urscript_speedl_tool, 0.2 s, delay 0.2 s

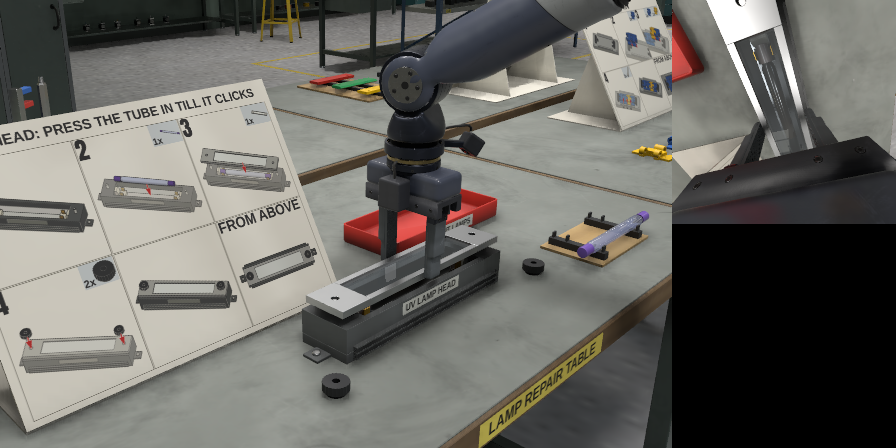R 91 397 875, 0 100 0, 71 0 -70, 59. Base. Camera 1316, 0 37 93, 100 0 0

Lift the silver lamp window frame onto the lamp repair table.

speedl(in_tool([0.000, 0.001, -0.043, 0.00, 0.00, 0.00]), a=5)
rq_move(135)
set_base([0.000, 0.000, 0.00])
